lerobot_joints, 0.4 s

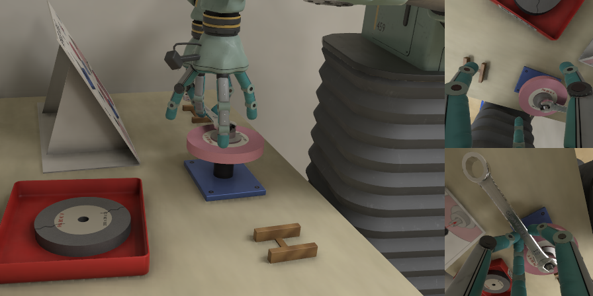R joints 83 28 -88 112 -132 111 99, 442 -87 117, 0 0 -100, -64 77 0, 10, tips 0 -6 145, 25 11 146, -5 2 145. L joints 102 29 -104 112 -112 95 23, 446 105 167, 0 0 -100, 87 -50 0, 142, tips 0 82 147, 71 -41 146, -71 -41 146. Torso joints 428. Base. Camera 590 954 493, -17 -90 -40, -99 16 6
{"right_j1.pos": 83.4, "right_j2.pos": 27.7, "right_j3.pos": -88.2, "right_j4.pos": 112.0, "right_j5.pos": -132.5, "right_j6.pos": 111.0, "right_j7.pos": 98.6, "right_grip.pos": 7, "right_thumb_x.pos": 0.0, "right_thumb_y.pos": -6.2, "right_thumb_z.pos": 145.2, "right_index_x.pos": 24.7, "right_index_y.pos": 10.7, "right_index_z.pos": 145.8, "right_middle_x.pos": -4.7, "right_middle_y.pos": 2.2, "right_middle_z.pos": 145.3, "left_j1.pos": 102.3, "left_j2.pos": 29.5, "left_j3.pos": -103.7, "left_j4.pos": 112.4, "left_j5.pos": -111.7, "left_j6.pos": 94.6, "left_j7.pos": 22.6, "left_grip.pos": 100, "left_thumb_x.pos": 0.0, "left_thumb_y.pos": 82.0, "left_thumb_z.pos": 146.9, "left_index_x.pos": 70.6, "left_index_y.pos": -40.7, "left_index_z.pos": 146.3, "left_middle_x.pos": -70.8, "left_middle_y.pos": -40.8, "left_middle_z.pos": 146.3, "t1.pos": 427.8, "forward.pos": 0.0, "left.pos": 0.0, "turn_left.pos": 0.0}

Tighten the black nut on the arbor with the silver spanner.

{"right_j1.pos": 81.1, "right_j2.pos": 28.9, "right_j3.pos": -85.6, "right_j4.pos": 118.0, "right_j5.pos": -135.5, "right_j6.pos": 115.3, "right_j7.pos": 115.6, "right_grip.pos": 11, "right_thumb_x.pos": 0.0, "right_thumb_y.pos": 14.8, "right_thumb_z.pos": 131.2, "right_index_x.pos": -5.2, "right_index_y.pos": -3.0, "right_index_z.pos": 128.2, "right_middle_x.pos": 22.2, "right_middle_y.pos": -13.1, "right_middle_z.pos": 121.5, "left_j1.pos": 102.3, "left_j2.pos": 29.6, "left_j3.pos": -103.7, "left_j4.pos": 112.8, "left_j5.pos": -111.8, "left_j6.pos": 94.6, "left_j7.pos": 22.9, "left_grip.pos": 100, "left_thumb_x.pos": 0.0, "left_thumb_y.pos": 81.9, "left_thumb_z.pos": 147.0, "left_index_x.pos": 71.0, "left_index_y.pos": -40.8, "left_index_z.pos": 146.2, "left_middle_x.pos": -70.8, "left_middle_y.pos": -40.7, "left_middle_z.pos": 146.2, "t1.pos": 427.8, "forward.pos": -0.1, "left.pos": 0.1, "turn_left.pos": 0.0}
